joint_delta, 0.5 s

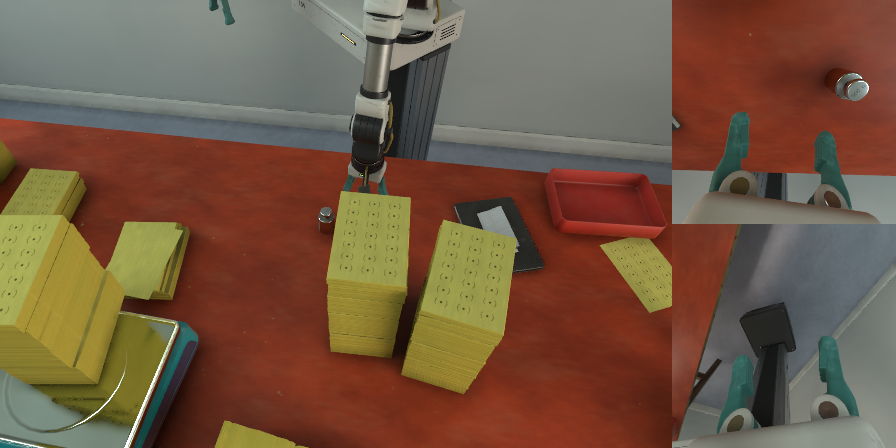R joints -7 6 -16 136 2 38 -11, 339 -221 1036, 0 0 -100, 0 -100 0, 72. L joints 36 45 0 119 -1 16 -4, 329 377 873, -1 0 -100, 53 -85 0, 72. Torso joints 741. Camera 796 901 1693, -35 -48 -80, -80 60 -1

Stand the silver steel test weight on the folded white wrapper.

R500498500502500500500500 L379548502405497545550500
